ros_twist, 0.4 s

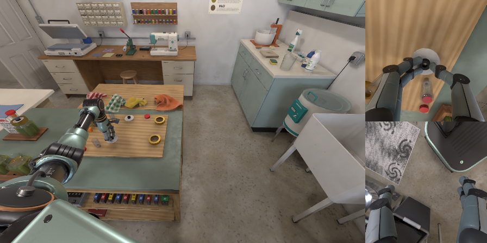R 52 -300 639, -18 -4 -98, 61 78 -15, 126, tips 0 -75 146, 12 74 147, -12 74 147. L 487 628 933, 0 0 -100, -84 -55 0, 12, tips 0 15 145, 12 -15 146, -12 -13 146. Base. Camera 129 32 1588, 67 26 -69, 37 -93 0

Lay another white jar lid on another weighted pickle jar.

right_twist: {linear: {x: -0.001, y: 0.000, z: 0.000}, angular: {x: 0.00, y: 0.00, z: 0.00}}
right_gripper: {position: 0.126}
right_thumb: {thumb_x: 0.000, thumb_y: 0.000, thumb_z: 0.000}
right_index: {index_x: 0.000, index_y: 0.000, index_z: 0.000}
right_middle: {middle_x: 0.000, middle_y: 0.000, middle_z: 0.000}
left_twist: {linear: {x: -0.130, y: 0.134, z: 0.151}, angular: {x: 0.01, y: 0.00, z: -0.08}}
left_gripper: {position: 0.000}
left_thumb: {thumb_x: 0.000, thumb_y: -0.007, thumb_z: -0.004}
left_index: {index_x: 0.000, index_y: 0.005, index_z: -0.003}
left_middle: {middle_x: 0.000, middle_y: 0.007, middle_z: -0.003}
cmd_vel: {linear: {x: 0.000, y: 0.000}, angular: {z: 0.000}}
